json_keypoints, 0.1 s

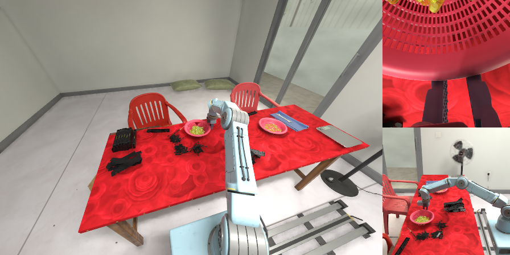R 716 -194 52, 0 0 -100, 99 -12 0, 18. Base. Camera 22 162 678, 74 -21 -63, -27 -96 0
{"arm": {"points": [716.1, -194.5, 172.2, 696.8, -191.8, 52.3, 734.4, -196.5, 52.2]}, "base": [0.0, 0.0, 0.000]}

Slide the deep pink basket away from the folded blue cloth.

{"arm": {"points": [717.3, -191.3, 172.2, 698.1, -188.6, 52.3, 735.6, -193.3, 52.1]}, "base": [0.1, -0.2, 0.000]}
